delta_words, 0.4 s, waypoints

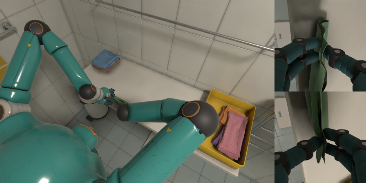R 5 736 411, 27 85 44, 46 -52 72, 0, tips 0 -6 143, 12 11 146, -12 9 145. L -163 735 518, 28 85 44, 46 -52 72, 0, tips 0 8 144, 12 -9 146, -12 -8 145. Base. Camera 1667, -2 79 61, 100 2 0

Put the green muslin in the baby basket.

R right 22 up 56 away 37 tipnear 13 cw 2 tipleft 8t500509496i500489496m500492496 L right 24 up 55 away 39 tipnear 12 cw 2 tipleft 8t500490496i500510496m500508497
